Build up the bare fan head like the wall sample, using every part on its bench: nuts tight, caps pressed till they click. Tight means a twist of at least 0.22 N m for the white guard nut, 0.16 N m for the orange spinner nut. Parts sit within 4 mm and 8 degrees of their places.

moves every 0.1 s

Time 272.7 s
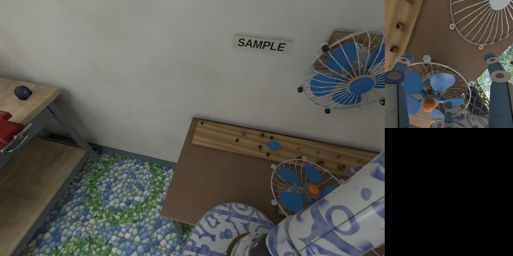C551 R646654304501600499483499401142t500418646i571541647m429541646e582545283

R558510500501481499500
R555516493501481499500
R551522485501483499500
R547527479501486499500
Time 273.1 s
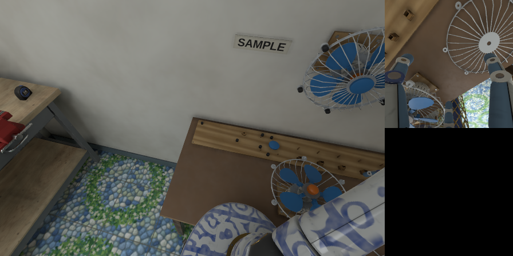C551 R670661301500600499510499401142t500418646i571541647m429541646e600559284

R543529474501489498500
R540529472500491498500
R538530474500493499500
R535529477500494499500
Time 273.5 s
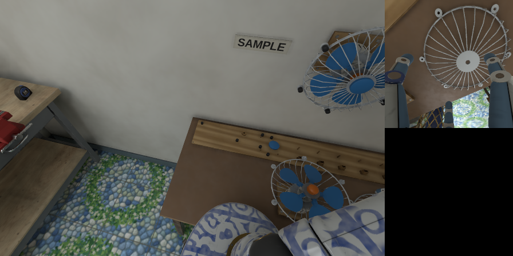C551 R687673290501600500524499403142t500418646i571541647m429541646e614575279

R527524482500496499500
R518516487500497498500
R509508493
hold
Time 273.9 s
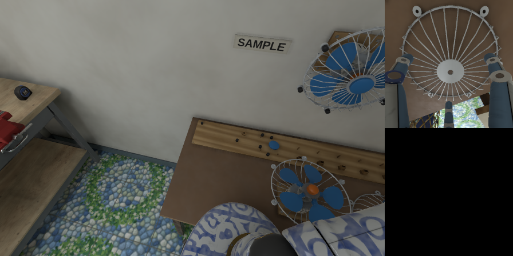C551 R696680284502600500529499404142t500418646i571541647m429541646e620586275

R501500501
R500500501
hold
hold
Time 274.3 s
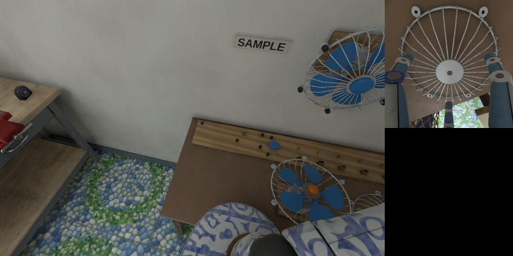C551 R696680284502600500529499404142t500418646i571541647m429541646e620585275

Rt500498500i501501499m498501500
Rt500491496i507505495m492505496
Rt500482489i516510489m484509490
Rt500477483i521513484m479512484
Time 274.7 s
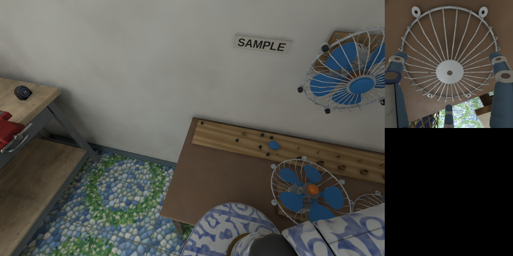C551 R696680284502600500529499404142t500406640i581547641m419547641e620585275

Rt500480484i518511485m482510485
Rt500489490i511506490
Rm495503495
Rt500500499
hold
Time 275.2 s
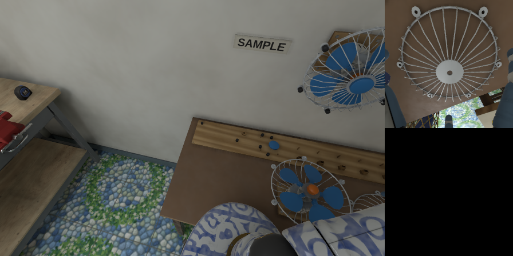C551 R696680284502600500528499404142t500391627i594554629m405554629e620585275

R501504499
R501513498
R501519497501501501500
R501522498
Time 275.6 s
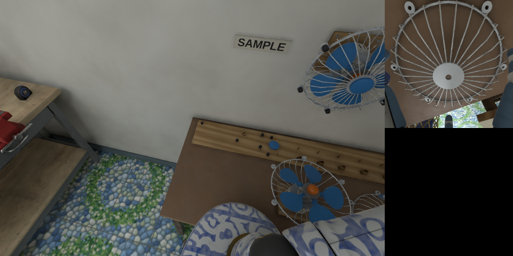C551 R696685283501600500528500404142t500392627i594554629m405555629e622589275

R500518499500500500500
R500512500
R499507500
R500503500
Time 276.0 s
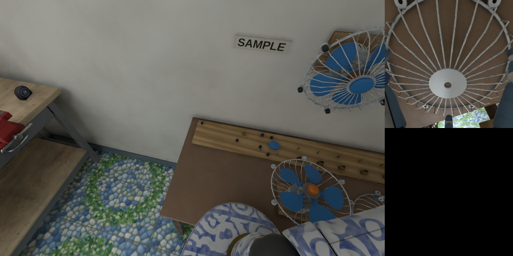C551 R696691283501600500528500404142t500392627i594554629m405555629e623592275

hold
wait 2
Rt500506506i494497504m506497504
Rt500512510i489494508m511494508
Rt500512510i489494508m511493508
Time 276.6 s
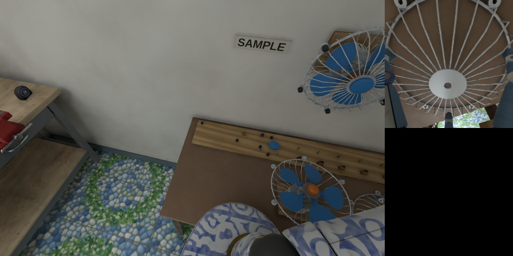C551 R696691283501600500528500404142t500397632i590552633m410552633e623592275

Rt500512509i489494508m510494508
Rt500512508i491495507m509495507
Rt500511507i489494508m511494508
Rt500511506i490494507m511494507
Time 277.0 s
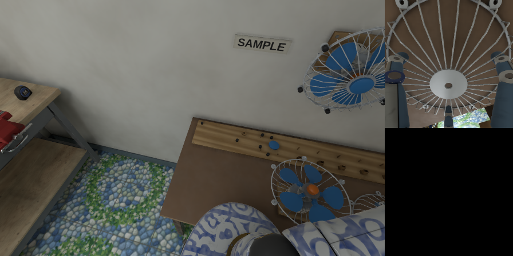C551 R696691283502600500528500404142t500412643i578545642m422544642e623592275

Rt500509504i489494505m511494505
R500500500t500508502i489494503m511494503
Ri490495502m509495502
Rt500506501i490495501m510495501
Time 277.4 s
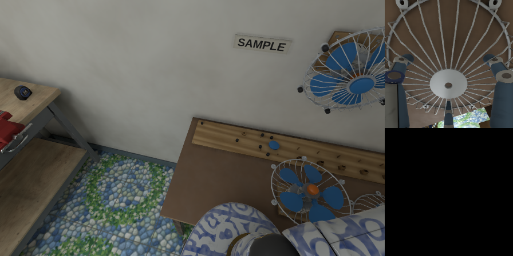C551 R696691283502600500528500404142t500419645i569539645m431539645e623592275

R501500500t500506501i488493501m513493501
Rt500507501i492496501
Rt500511501i492496501m508496501
Rt500512501i492496501m507497501
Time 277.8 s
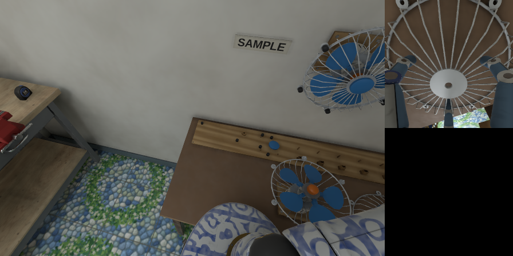C551 R696691283502600500528500404132t500424646i564536645m437535645e623593275

Ri495498502m505498502
Rt500504503i488494503m513493503
Rt500509503i481489503m520488503
Rt500514503i475485502m526485502
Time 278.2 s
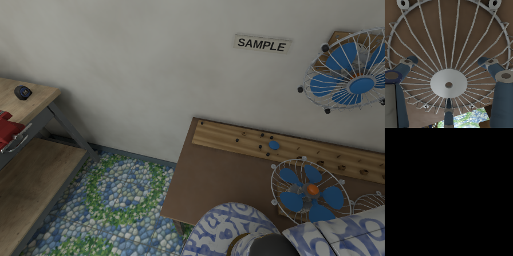C551 R697691283502600500528500404122t500427647i558534646m442533646e623592275

hold
Rt500515502i479488501
R500496501t500515502
R500485501
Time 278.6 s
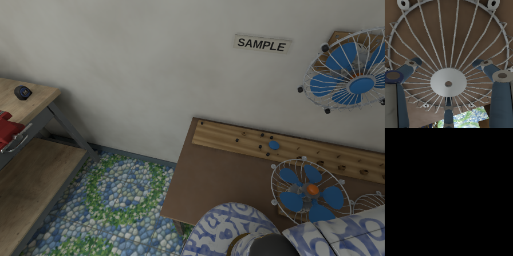C551 R696690283502600500528500404108t500433648i552529647m448529647e623592275

R500474509t500512500i487494501m512494501
R500469522t500508500i494497501m507497501
R501467535t500506500i497498501m503498501
R502465542t500504500i499499500m502499500
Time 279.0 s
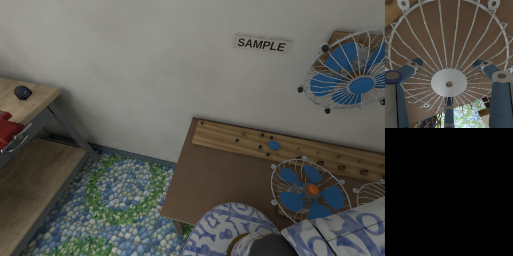C551 R697676294502600500528500404107t500435647i552531647m449531647e620588278

R498462544t500503500i499499500m500499500
R492462541t500502500i500499500m500499500
R486462539i501500500m499499500
R483463537t500501500m499500500
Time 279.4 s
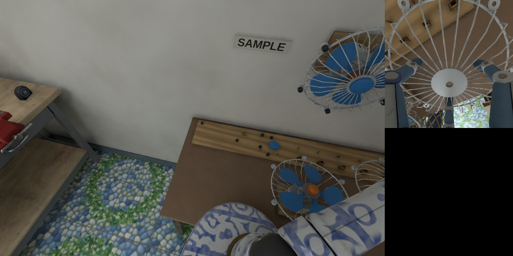C551 R694662310502600500528499404109t500435647i552531647m448531647e616585286

R476464532i502500500m498500500e482474510
R465467525
R456472517
R449480509m498500500
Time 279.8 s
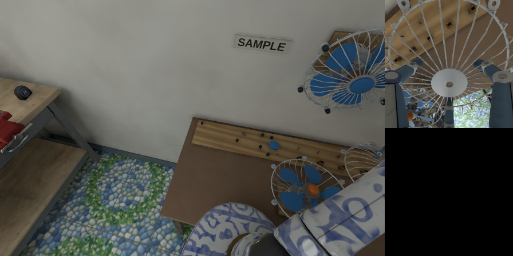C551 R680648321502600500528500404110t500435647i553532647m447532647e605569290

R445488501i502500500
R442493495t500501500
R442497492t500500499
R444499490t500499500
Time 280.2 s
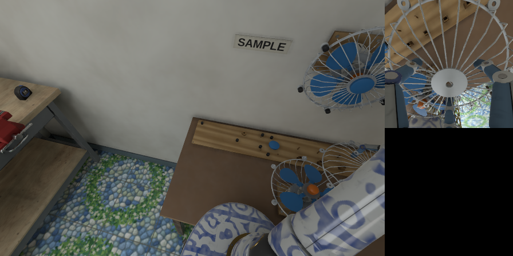C551 R656645320503600500528500404110t500435647i553532647m447532647e587550287

R446500488t500500501
R447502486500501501500t500500501
R447503486
R447503488
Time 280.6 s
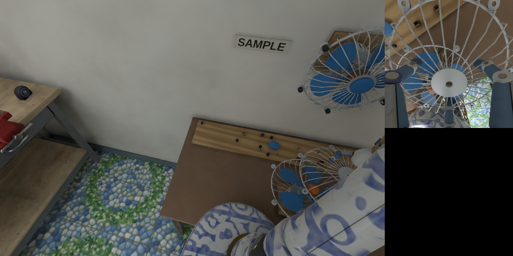C551 R630646314503600501527500404111t500434647i553531647m447532647e572540280

R448505489
R449508489
R459511491
R475513495
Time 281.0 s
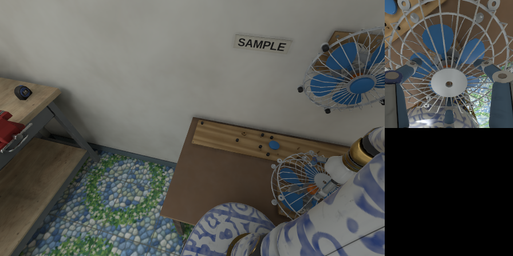C551 R611650311503600501527500404111t500434647i553531647m447532647e561534272

R490511498
hold
hold
R500499500
hold
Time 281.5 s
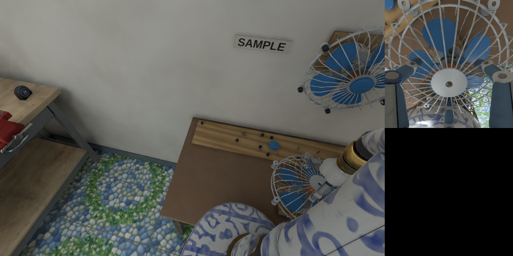C551 R609652310502600500527500404111t500434647i553531647m447532647e560535273

R500501500
R500505500499500500500
R501507500
R501506500
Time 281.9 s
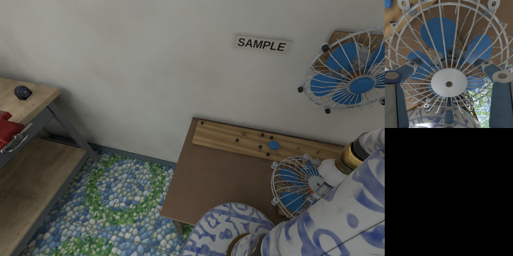C551 R610654310502600500527499404111t500434647i553531647m447532647e562535274

R500505499
R499505499
R500506500
R501506500
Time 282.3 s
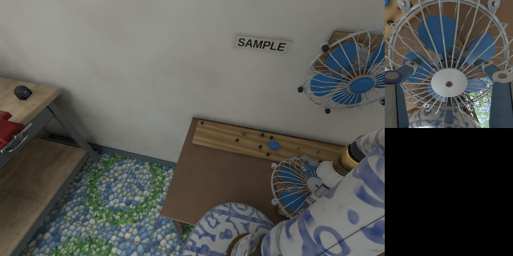C551 R610657310502600500527499404111t500434647i553532647m447532647e563536276

R501504499
hold
R500501500
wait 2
R500501500t500496499i506503499m494502499
Rt500479495i521511495m479511495
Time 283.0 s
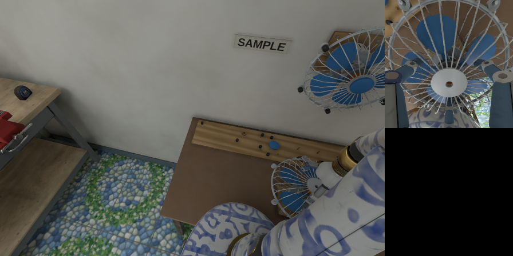C551 R610658310502600500527499404112t500434647i554532647m446532647e563536276

Rt500465487i537520486m463520486
Rt500462482i537521483m463520483
Rt500470480i532519478m468518478
Rt500482484i519511482m481511482
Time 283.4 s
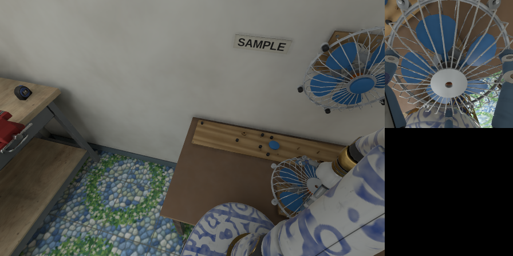C551 R610658310502600500527499404142t500400635i587550635m413550635e564536276

Rt500489491i507504494m493504494
Rt500492493i501500500m499501499
Ri499500500
Ri498499502m501499501
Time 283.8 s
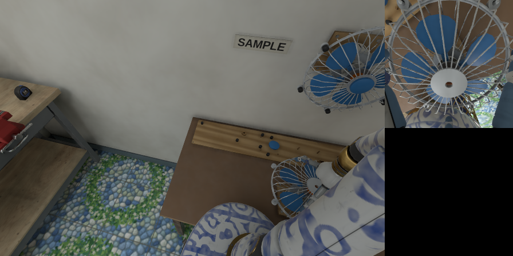C551 R610658310502600500527499404142t500390627i596556628m404556628e564536276

hold
R500501500t500501500
hold
R500502499
hold
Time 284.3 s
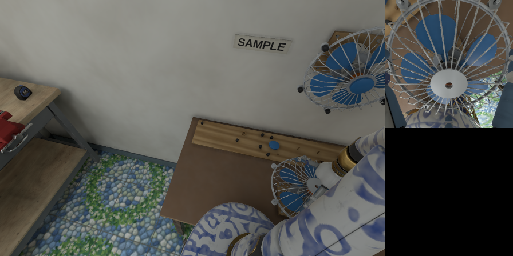C551 R610658310502600500527499404142t500391627i596556628m404555628e564536277

hold
R500501500
hold
hold
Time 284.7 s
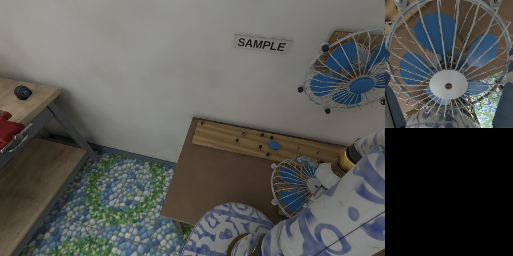C551 R610659310502600500527499404142t500391627i596556628m404555628e564536277

R500500499501501500500
R501497499
R501493499500500500500
R500487500
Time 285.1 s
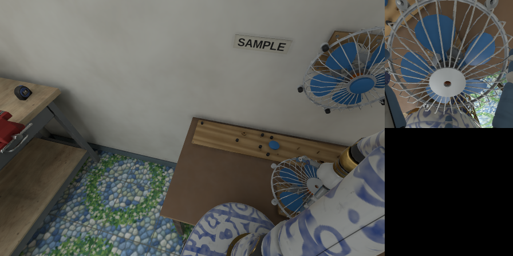C551 R610658309502600500526500404142t500391627i596556628m404555628e563536276

R500482501
R500481500
R500483499
R500488499
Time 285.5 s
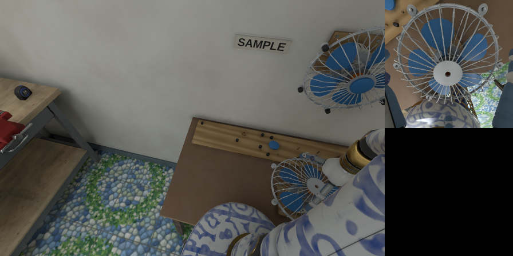C551 R610649309502600500527500404142t500391627i596556628m404555628e560534272

R500494500
hold
hold
hold
hold
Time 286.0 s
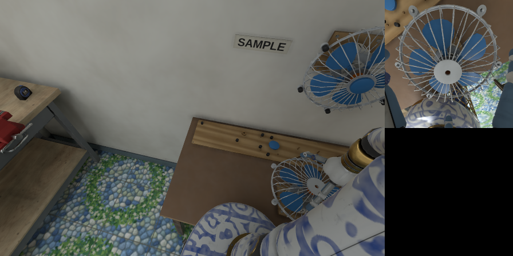C551 R610649309502600500527500404142t500391627i596556628m404555628e559534271

R494490513500499500500t500504503i497498502m503499502
R488481527500497500500t500509508i491495506m509495506
R483483541500495500500t500513510i489493508m512494508
R481494550500493500500t500512510i489494508m511494509
